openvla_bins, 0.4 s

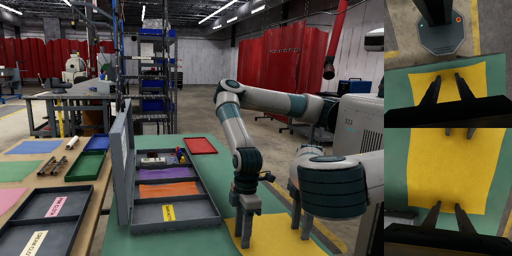R 156 345 792, -2 97 24, 19 23 -95, 44. L 355 337 831, -2 97 24, 19 24 -95, 44. Base. Camera 537, 2 -97 -24

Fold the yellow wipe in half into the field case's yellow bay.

128 129 128 128 128 128 88 128 131 129 128 128 128 88 128 128 128
